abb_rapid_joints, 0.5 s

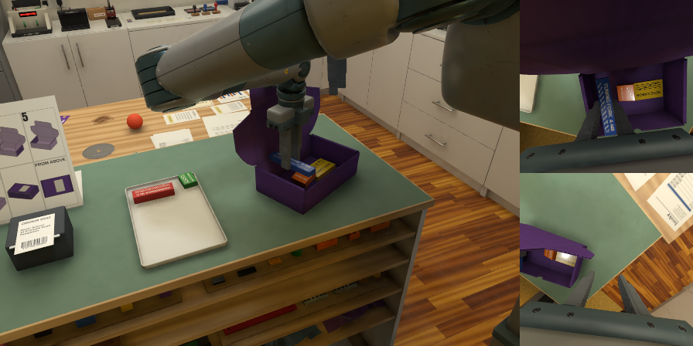R joints 68 30 -75 82 -106 95 -156, 674 -192 200, -10 -3 -99, 44 -90 -2, 56. L joints 64 27 -93 103 -117 81 -86, 541 82 102, 0 0 -100, 24 -97 0, 27. Torso joints 933. Base. Camera -184 626 662, 71 -44 -55, -54 -84 -3
T_ROB_R: MoveAbsJ [68.4,29.6,-75.2,82.4,-106.4,95.4,-155.6], vmax, fine, tool0;
T_ROB_R: g_MoveTo 55.7;
T_ROB_L: MoveAbsJ [63.9,26.6,-92.9,103.3,-117.3,81.5,-86.4], vmax, fine, tool0;
T_ROB_L: g_MoveTo 27.3;
Set_torso [933.1];
Set_base [0.0,0.0,0.0];

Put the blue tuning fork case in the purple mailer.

T_ROB_R: MoveAbsJ [68.4,29.6,-75.2,82.3,-106.4,95.4,-155.6], vmax, fine, tool0;
T_ROB_L: MoveAbsJ [59.8,24.5,-94.8,95.8,-120.8,76.3,-89.5], vmax, fine, tool0;
T_ROB_L: g_MoveTo 20.2;
